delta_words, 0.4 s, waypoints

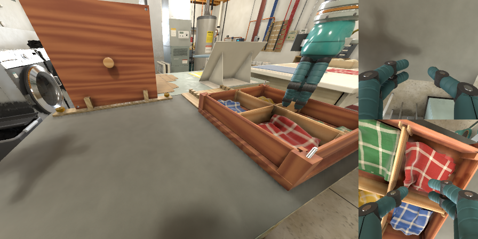R 284 112 275, 3 100 -1, -72 1 -69, 32, tips 0 -25 145, 12 24 146, -12 24 147. L -313 137 108, 0 100 0, 43 0 -90, 31, tips 0 25 146, 12 -23 146, -12 -24 147. Base. Head -30 32. Camera 248, 0 53 85, 100 0 0

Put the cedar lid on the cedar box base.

R left 4 down 14 near 1 tipnear 1 ccw 27 tipright 3 close 1t500500500i500500500m500500500 L right 0 close 1t500500500i500500500m500500500 B500500500 E501500
